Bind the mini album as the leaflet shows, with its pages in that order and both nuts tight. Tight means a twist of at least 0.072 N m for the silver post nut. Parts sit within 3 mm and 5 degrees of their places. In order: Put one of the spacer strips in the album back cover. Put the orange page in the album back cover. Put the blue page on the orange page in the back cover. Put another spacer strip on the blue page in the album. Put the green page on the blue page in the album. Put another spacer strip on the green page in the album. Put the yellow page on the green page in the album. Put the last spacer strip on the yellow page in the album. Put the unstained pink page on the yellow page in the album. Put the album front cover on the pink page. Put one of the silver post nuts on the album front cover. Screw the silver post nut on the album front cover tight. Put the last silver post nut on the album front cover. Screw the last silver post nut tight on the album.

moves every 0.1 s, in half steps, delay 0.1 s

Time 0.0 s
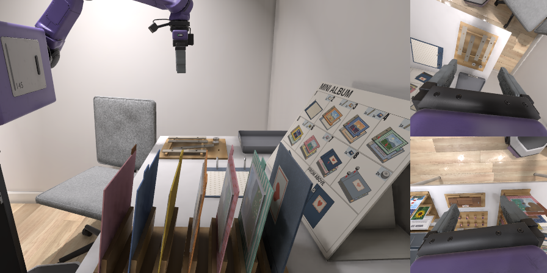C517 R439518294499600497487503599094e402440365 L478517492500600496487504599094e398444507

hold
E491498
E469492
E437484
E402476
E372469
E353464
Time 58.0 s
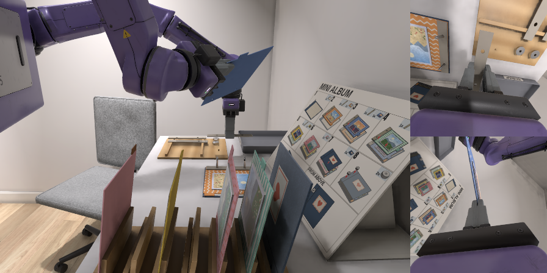C517 R511509401565504576449427547001e449432339 L519569466499600497502503600023e448472456

R494534521518528519500e540530503
R488538519518528519500
R485540516520528517500
R481542516520528517500
R481544516518528516500
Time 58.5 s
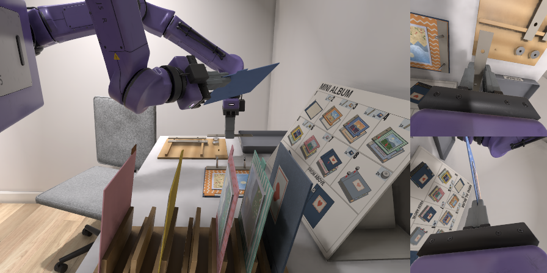C517 R509517405579504561470415544001e456439343 L519569466499600497502503600023e448472456

R479544514517528518500e529542524
R479544514518528519500e538548516
R479544514518528519500
R479546514518528519500e536558519
R479556514518526516500e535568523
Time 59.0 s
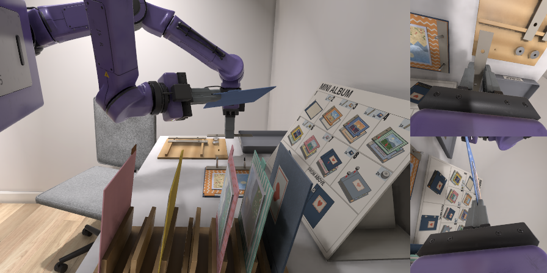C517 R505526409589508544491407536001e462449348 L519569466499600497502503600023e448472456

R479566514516524515500e542580521
R486578509513520512500e540590520
R491582506510514510500e539594514
R494582501505508506500e533590509
R497578498503504502500e528584503
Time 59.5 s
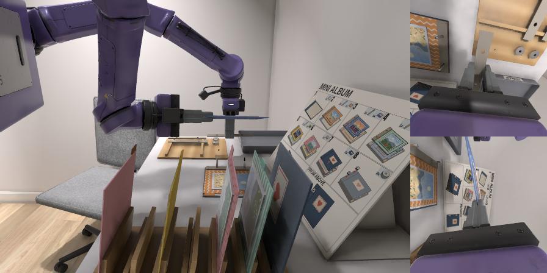C517 R502541412594514531505404527001e471467352 L519569467499600497502503600023e448472456

R499574494
R500572493e516574502
R502570494e516572499
R500568493
R499560494e509562494
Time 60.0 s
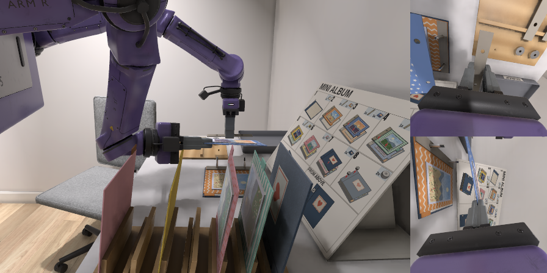C517 R502557411595514529506404526001e474483352 L519569467499600497502503600023e448472457

R498546496e508554489
R498528499
hold
hold
hold
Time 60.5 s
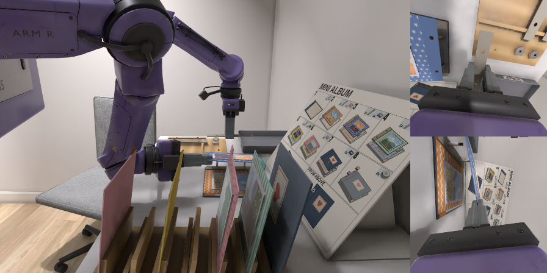C517 R502565410594514530506404526001e475490351 L519569466499600497502503600023e447473457

hold
R502502501
R502506501
R502508501
R500508500
R500508500
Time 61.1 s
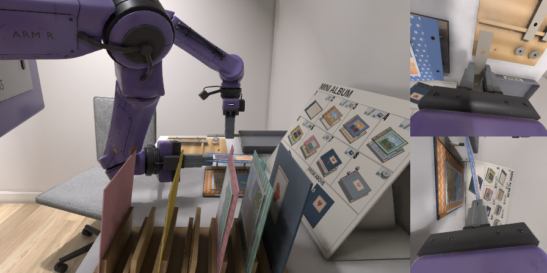C517 R502565410594514530506404526001e475491351 L519569466499600497502503600023e447473457

R501508498
R501508498
R500508500
R500506500497502500500
R500506500
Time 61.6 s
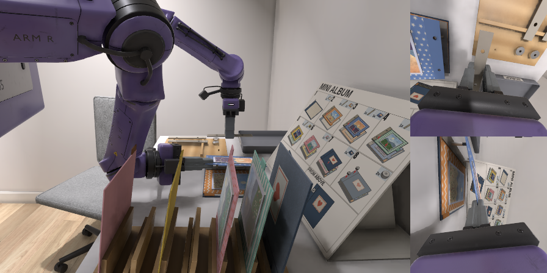C517 R502567410594514530506404526001e475492352 L519569466499600497502503600023e447473457

R502504501496500499500
R500504503496500499500
hold
hold
hold
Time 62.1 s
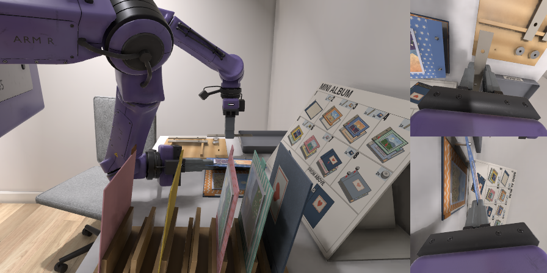C517 R502568411595515529506404529001e475493352 L519569466499600497502503600023e447473457

R498500499500500500514
R498500499500500500511
hold
hold
R500500500500500500516
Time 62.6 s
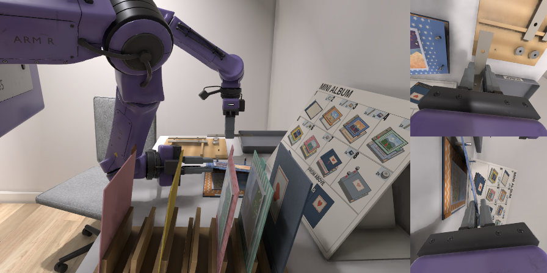C517 R502568411595515529506404529012e475493352 L519569466499600497502503600023e447473457

hold
hold
hold
R500500500500500500517
hold
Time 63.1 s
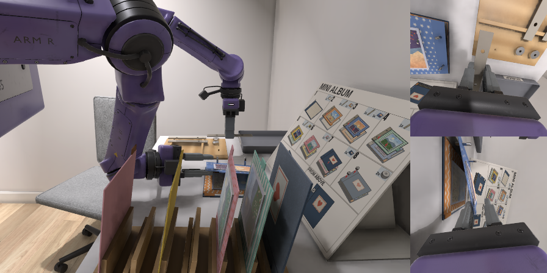C517 R502568411595515529506404529042e475493352 L519569466499600497502503600023e447473457

R500498500500500500517
hold
R500498500500500500516
hold
R500500500500500500512
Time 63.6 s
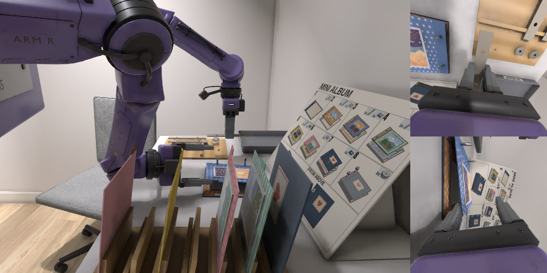C517 R502568411595515529506405529078e475493352 L519569466499600497502503600023e447473457

hold
hold
R496500499
R491500498
R483500500
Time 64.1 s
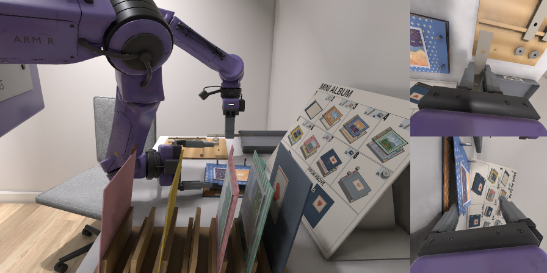C517 R502568411595515529506404529090e475493352 L519569466499600497502503600023e447473457

R480500500e500506500
R474500501
R474500501e502514497
R473498503 Le502500501
R476500502e501514498
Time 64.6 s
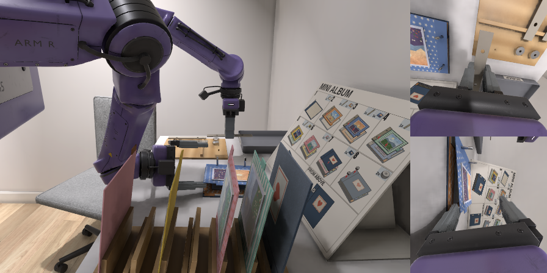C517 R497568411595515529506405529090e474494353 L519569466499600497502503600023e447473457

R479496502 Le503496500
R483502500e503518492
hold
R496502499
hold
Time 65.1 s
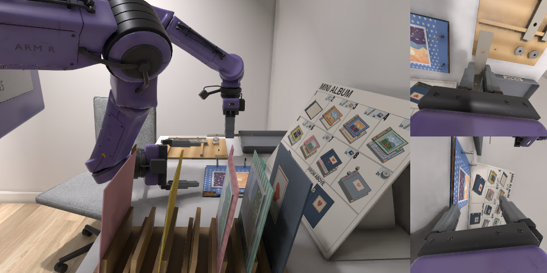C517 R493568411595515529506405529090e474496352 L519569466499600497502503600023e447473456

hold
R500486503500500500493
R499470504500500500479
R500446507
R498430509500500500485
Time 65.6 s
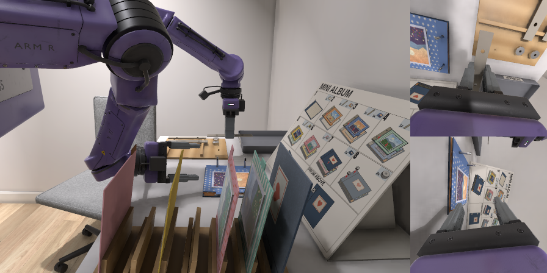C517 R493564412595515529506405529069e475493352 L519569466499600497502503600023e447473456

R503418510
R506414509500500500493
R513410510
R522406511500500500496
R534400511e513450450
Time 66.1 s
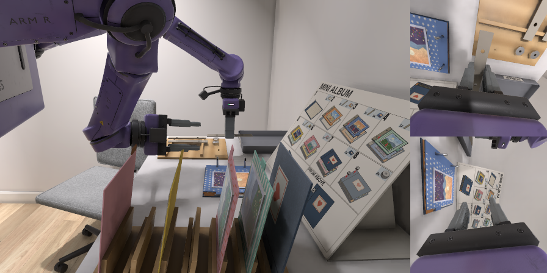C517 R495546414594516529507405529043e477480346 L519569466499600497502503600023e447473456

R543396509500498497496
R552394501495492494500
R557400490490484490500
R556420482486476485500
R552442474483472482497
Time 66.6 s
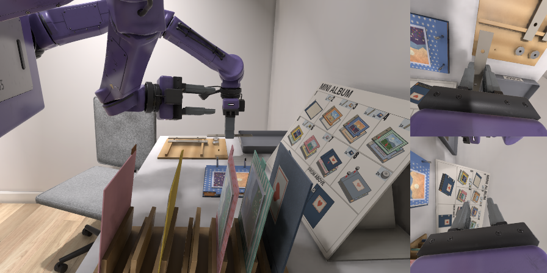C517 R506525414593513535500406534039e479470330 L519569467499600497502503600023e447473457

R547458470482468481507
R544466468480468480500
R543468469480466480500
R541468468480466480496e490488400
R541468468480466480500
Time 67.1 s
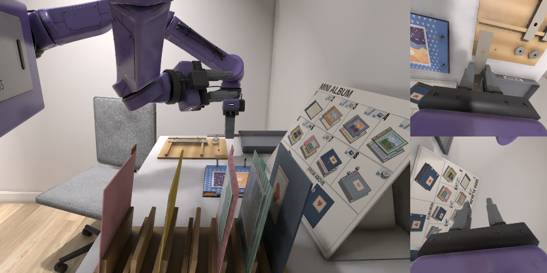C517 R516517407583506555477413544032e479465310 L519569466499600497502503600023e447473457

R541468465480468480500 L501500498
R537472463480466480500 L500502490
R537472460478466479497 L498504476
R533476452477466481507 L497506458
R527480443479468482500 L496506442
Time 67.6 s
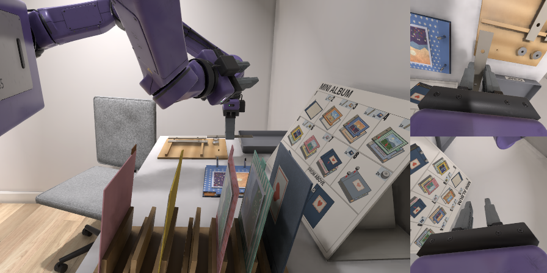C517 R524511399568504573453426548029e474463290 L519569463499600497502503600023e448472455

R521484431480468480500 L496508432
R512490424482468481497e449554390 L496510432
R507496423482470481507 L495512439
R502500427484474485500 L495510449
R502498430485478486500e452552430 L497508458498502499500
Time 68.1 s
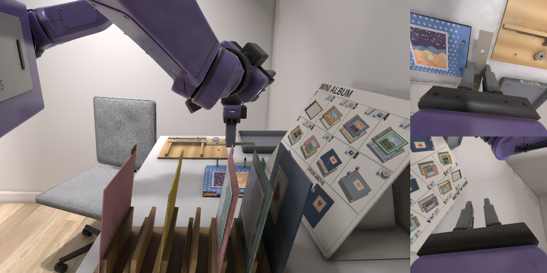C517 R528509383551507586433440544026e464473268 L518572450499600497502503600023e449470448

R503500432487480488500e457512453 L497508463
R504500431485480486500 L498512466
R502504430485476486497 L497512468
R500504420484472485507 L499516472
R498504409482468484500e472430507 L498516476
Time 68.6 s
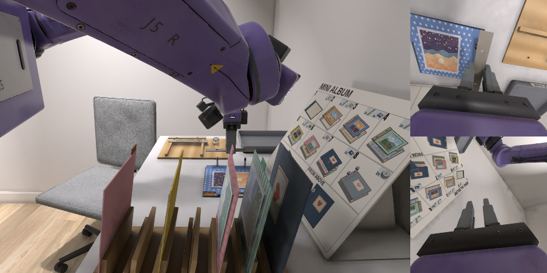C517 R529509367538512592421452539023e456471262 L518574443499600496503504600023e449470445

R496504398479466482500e477422521 L499514484
R497504393479466482497e488418536
R498504392477466481507e499422549
R499502394479466482500e509434554
R497504393479464482500e515452551
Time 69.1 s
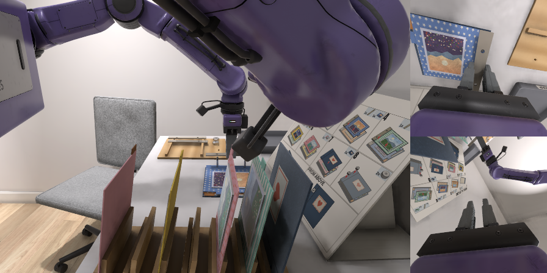C517 R529510344519522596408470525020e453455268 L518576440499600496503504600023e450471444

R494510394479466482500e523468549
R489528397480468483500e534478555
R482548407484472485503e547484567
R473568433490478490500e551496565
R468582459495486494495e548510553
